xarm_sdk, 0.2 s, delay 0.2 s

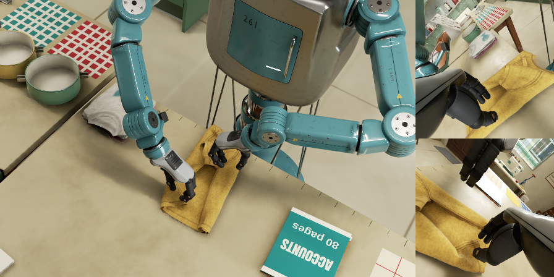R 518 15 830, 0 4 -100, 4 100 4, 20, tips 15 29 124, 21 64 126, 4 65 126. L 406 94 888, -2 11 -99, -18 98 12, 28, tips 15 -25 124, 21 -68 125, 4 -68 125. Base. Camera 1328 477 2166, -57 -29 -77, -54 84 9
right.set_servo_cartesian([518.3, 15.4, 829.7, 177.5, 0.0, 178.0])
right.set_gripper_position(181)
right.move_thumb(14.9, 29.1, 124.3)
right.move_index(21.3, 64.3, 125.8)
right.move_middle(4.1, 64.9, 125.7)
left.set_servo_cartesian([405.7, 93.6, 887.7, 173.4, -0.1, -169.8])
left.set_gripper_position(244)
left.move_thumb(15.0, -25.4, 124.2)
left.move_index(21.0, -67.9, 125.0)
left.move_middle(4.2, -68.1, 125.2)
base.move(0.0, 0.0, 0.0)

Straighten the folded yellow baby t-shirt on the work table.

right.set_servo_cartesian([519.0, 14.5, 813.3, 178.6, -0.1, 178.5])
right.set_gripper_position(183)
right.move_thumb(14.9, 28.8, 124.4)
right.move_index(21.3, 64.2, 125.8)
right.move_middle(4.1, 64.9, 125.8)
left.set_servo_cartesian([470.7, 136.2, 884.4, 183.4, -0.2, -169.7])
left.move_thumb(14.8, -25.7, 123.8)
left.move_index(21.1, -67.3, 124.9)
left.move_middle(4.2, -68.2, 125.1)
